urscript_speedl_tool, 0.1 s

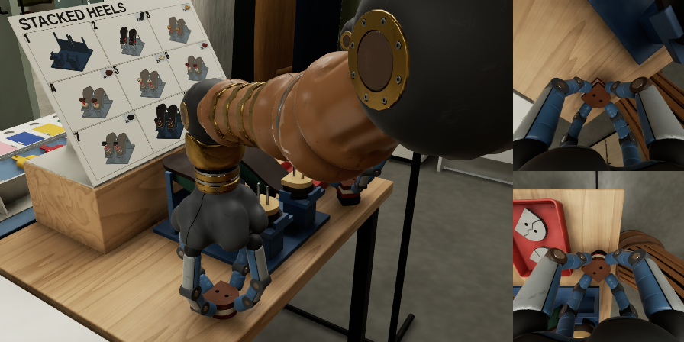R 190 477 946, 0 100 0, 18 0 -98, 44, tips 0 -31 179, 30 0 178, 0 32 179, -32 0 179. L -54 495 610, 0 100 0, 57 0 82, 44, tips 0 31 179, 31 0 179, 0 -32 180, -31 0 179. Camera 529, 0 44 90, 100 1 0

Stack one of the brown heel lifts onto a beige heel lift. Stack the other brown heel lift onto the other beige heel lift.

speedl(in_tool([0.000, -0.001, -0.040, 0.00, 0.00, 0.00]), a=5) # right
rq_move(217) # right
set_thumb([0.000, 0.000, 0.000]) # right
set_index([0.000, 0.000, 0.000]) # right
set_middle([0.000, 0.000, 0.000]) # right
set_ring([0.000, 0.000, 0.000]) # right
speedl(in_tool([0.000, 0.000, -0.030, 0.00, 0.00, 0.00]), a=5) # left
rq_move(217) # left
set_thumb([0.000, 0.000, 0.000]) # left
set_index([0.000, 0.000, 0.000]) # left
set_middle([0.000, 0.000, 0.000]) # left
set_ring([0.000, 0.000, 0.000]) # left
